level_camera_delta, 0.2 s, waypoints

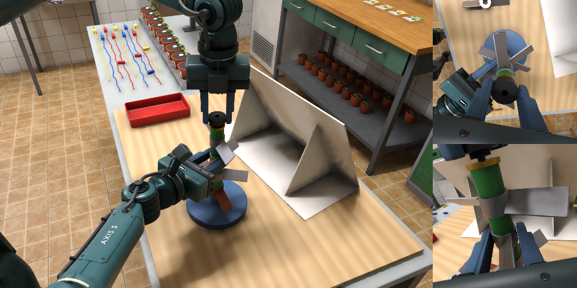R 1 486 548, 62 17 76, 78 0 -63, 33. L 3 380 552, 0 100 0, 100 0 2, 34. Camera 656, 0 63 77, 100 0 0

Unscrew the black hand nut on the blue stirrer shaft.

R500500500500500500467 L501498500500450500466
